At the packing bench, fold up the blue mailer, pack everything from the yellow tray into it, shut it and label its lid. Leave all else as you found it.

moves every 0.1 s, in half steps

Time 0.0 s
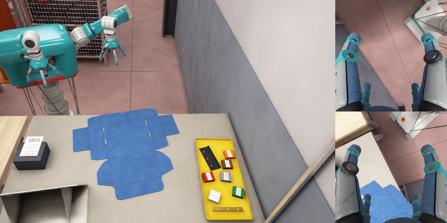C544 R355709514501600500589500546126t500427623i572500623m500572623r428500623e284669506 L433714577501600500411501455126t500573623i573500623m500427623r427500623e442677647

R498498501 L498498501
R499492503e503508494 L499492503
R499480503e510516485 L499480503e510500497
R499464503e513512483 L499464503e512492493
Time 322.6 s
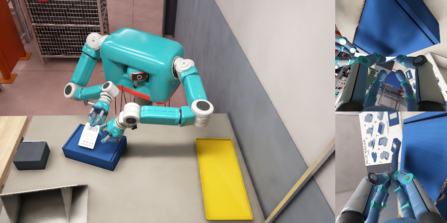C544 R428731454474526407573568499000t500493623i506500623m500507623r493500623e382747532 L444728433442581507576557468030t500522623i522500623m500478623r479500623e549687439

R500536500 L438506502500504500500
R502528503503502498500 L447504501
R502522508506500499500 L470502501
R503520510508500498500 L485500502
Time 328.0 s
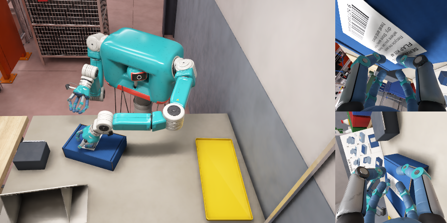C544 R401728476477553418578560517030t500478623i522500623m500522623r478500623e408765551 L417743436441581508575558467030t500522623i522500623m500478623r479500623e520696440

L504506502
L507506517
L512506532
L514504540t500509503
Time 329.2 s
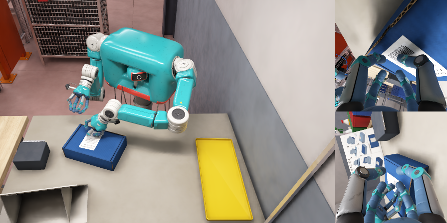C544 R401728476476553418578560516030t500478623i522500623m500522623r478500623e408765551 L423743456442581508575557466032t500524624i522500623m500478623r479500623e525703441

Lt500503501
hold
Lt500503502
R500496500t500496500i504500500m500504500r496500500 L502498503t500506501i503500500m500497500r497500500e496544514
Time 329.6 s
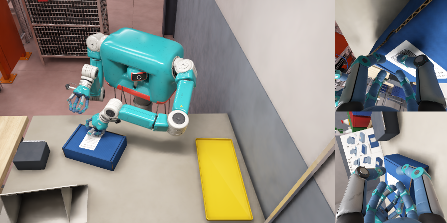C544 R401728476476553418578560516030t500478623i522500623m500522623r478500623e408765551 L424743456442581508575557466031t500523623i522500623m500478623r479500623e526707441

R491492496t500487500i513500500m500512500r488500500 L506478503e497540511
R483488491t500483500i518500500m500517500r483500500 L513458499t500507501i504500500m500496500r496500500e504510502
R476484486 L529446494t500510500i511500500m500489500r489500500e520492495
R470482485 L551446493t500514499i517500500m500483500r482500500e540492493
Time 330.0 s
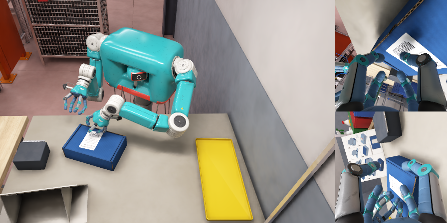C544 R398726474476553418578560516060t500463623i536500624m500536623r464500623e406763548 L427735456442581508575557467044t500531624i527500623m500473623r474500623e527711442

R469480483 L571456491t500511499m500485500
R468478482 L584462490t500506499
R466478483 L591464488
R468480484 L588466488
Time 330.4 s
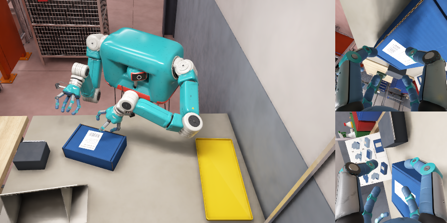C544 R391722469477553418578560517065t500461623i540500623m500539623r461500623e402760543 L444727453442581508575557467069t500542623i541500623m500459623r459500623e542708441

R470480485 L586466489
R473482486 L586468489
R477484488 L573474489
R481486491 L553480495
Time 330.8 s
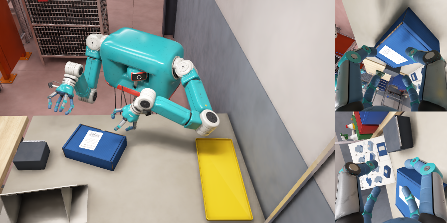C544 R385719466477553418578560517066t500461623i540500623m500539623r461500623e397757539 L462721450442581508575557467070t500542623i541500623m500459623r458500623e560705443

R488492495e499496491 L528488497
L509494499
hold
R501496502
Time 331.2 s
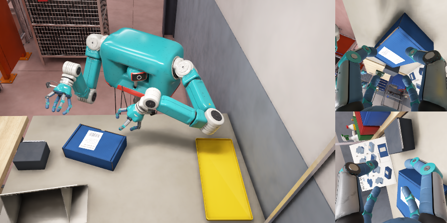C544 R383718465477553418578560517066t500461623i540500623m500539623r461500623e397756537 L466719449442581508575557467070t500542623i541500623m500459623r458500623e563704444

hold
hold
hold
hold
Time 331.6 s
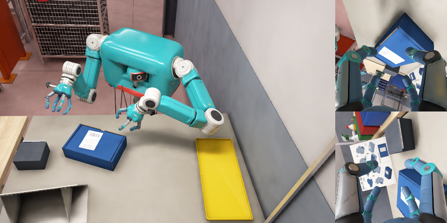C544 R383718465476553418578560516066t500461623i540500623m500539623r461500623e397756537 L466719449442581508575557467070t500542623i541500623m500459623r458500623e563704444

hold
hold
hold
hold
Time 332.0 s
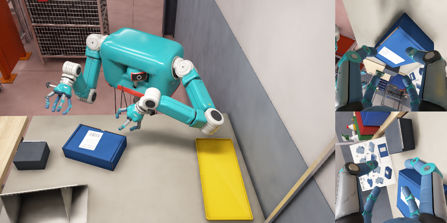C544 R383718465476553418578560516066t500461623i540500623m500539623r461500623e397756537 L466719449442581508575557467070t500542623i541500623m500459623r458500623e563704444

done
